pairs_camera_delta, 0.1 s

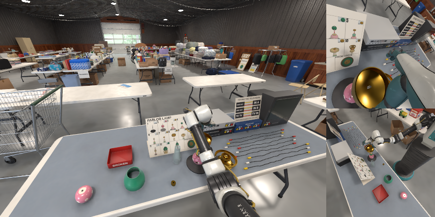R 245 150 776, 0 88 47, 59 -38 71, 96, tips 15 -36 106, 21 129 107, 4 130 108, -13 129 105, -30 122 87. Base. Camera 1530, 0 -88 -47

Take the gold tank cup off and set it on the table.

position x=+0 y=+13 z=+6 thumb thumb_x=-1 thumb_y=+4 thumb_z=+5 index index_x=+0 index_y=-4 index_z=+4 middle middle_x=+0 middle_y=-5 middle_z=+5 ring ring_x=+0 ring_y=-5 ring_z=+5 little little_x=+1 little_y=-5 little_z=+5 | base forward=+0 left=+0 turn_left=+0.0
